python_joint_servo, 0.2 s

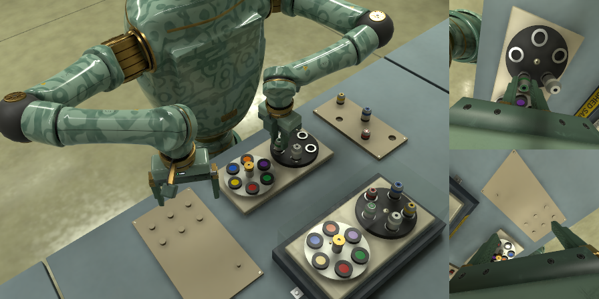R joints 130 62 -114 116 -109 106 -133, 431 -299 1042, 0 0 -100, -49 -87 0, 108. L joints 96 18 -97 119 116 -104 -130, 353 27 921, 0 2 -100, 99 11 0, 25. Torso joints 299. Camera 936 -494 1764, -58 34 -74, 58 81 -8
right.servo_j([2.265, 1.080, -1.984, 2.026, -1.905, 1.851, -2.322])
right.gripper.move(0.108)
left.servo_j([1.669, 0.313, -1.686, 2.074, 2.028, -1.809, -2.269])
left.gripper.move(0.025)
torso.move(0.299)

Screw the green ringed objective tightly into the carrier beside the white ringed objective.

left.servo_j([1.625, 0.318, -1.643, 2.078, 2.030, -1.871, -2.589])
left.gripper.move(0.019)
